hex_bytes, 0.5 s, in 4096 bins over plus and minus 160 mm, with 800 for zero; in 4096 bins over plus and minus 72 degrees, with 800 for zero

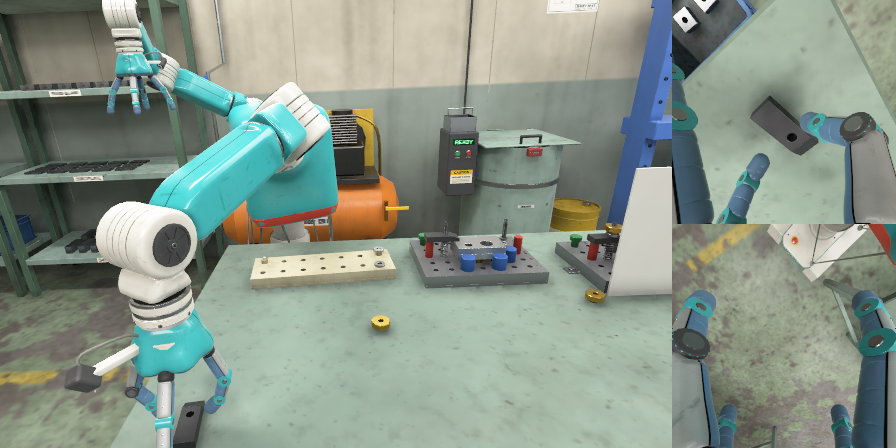R -497 73 1056, 0 100 0, 27 0 -96, 126, tips 0 -73 123, 72 0 123, 0 72 123, -72 0 123. L -190 361 358, 0 100 0, -99 0 -14, 40, tips 0 26 123, 95 0 110, 0 -27 123, -96 0 108. Base. Camera 395, -1 36 93, 100 4 0

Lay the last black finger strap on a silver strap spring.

8008008008008008000008008008008008008008008008008008008007F77FD8E6800800800AE8800800800800800800800800800800800800800800800
